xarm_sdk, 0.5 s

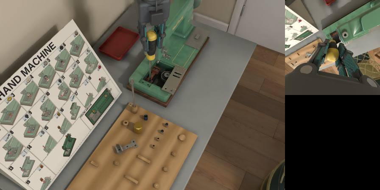R 889 14 236, 0 1 -100, -85 -53 -1, 28. Base. Camera 727 605 840, 17 -54 -82, -96 -29 -1
arm.set_servo_cartesian([888.7, 14.3, 235.9, -179.6, 0.7, -58.0])
arm.set_gripper_position(213)
base.move(0.0, 0.0, 0.0)

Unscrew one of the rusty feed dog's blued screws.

arm.set_servo_cartesian([888.9, 12.9, 229.3, -179.9, 0.8, -59.3])
arm.set_gripper_position(0)
base.move(0.0, 0.1, 0.0)
